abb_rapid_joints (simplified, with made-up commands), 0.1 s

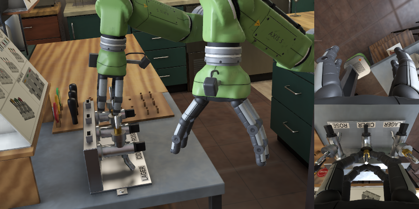R joints -27 32 13 69 126 132 67, 601 43 144, 20 0 -98, -1 100 0, 11, tips 18 -13 146, 18 14 146, -18 6 143, -18 -6 143. L joints 21 -25 65 85 107 154 -123, 422 360 168, 11 16 -98, 84 -54 0, 126, tips 18 74 147, 18 -74 147, -18 -74 147, -18 74 147. Torso joints 805. Base. Camera 607 924 501, -13 -92 -38, -98 17 -7
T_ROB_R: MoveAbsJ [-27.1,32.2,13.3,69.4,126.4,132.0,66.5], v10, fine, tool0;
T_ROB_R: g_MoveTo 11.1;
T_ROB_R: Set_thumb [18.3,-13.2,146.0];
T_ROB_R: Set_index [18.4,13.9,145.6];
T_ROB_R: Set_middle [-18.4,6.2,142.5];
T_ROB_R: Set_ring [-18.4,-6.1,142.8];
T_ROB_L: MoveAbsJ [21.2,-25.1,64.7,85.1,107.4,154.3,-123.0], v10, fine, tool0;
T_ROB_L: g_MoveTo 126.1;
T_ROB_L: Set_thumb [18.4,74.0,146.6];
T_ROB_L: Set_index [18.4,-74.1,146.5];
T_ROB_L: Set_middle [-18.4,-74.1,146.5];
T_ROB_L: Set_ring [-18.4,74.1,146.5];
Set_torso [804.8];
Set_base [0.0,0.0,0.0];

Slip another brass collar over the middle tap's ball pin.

T_ROB_R: MoveAbsJ [-27.0,32.1,13.1,69.5,126.7,131.5,66.8], v30, fine, tool0;
T_ROB_R: g_MoveTo 12.6;
T_ROB_R: Set_thumb [18.3,-14.3,146.0];
T_ROB_R: Set_index [18.4,15.1,145.8];
T_ROB_R: Set_middle [-18.4,7.2,142.5];
T_ROB_R: Set_ring [-18.4,-7.4,142.9];
Set_base [0.1,0.2,0.0];
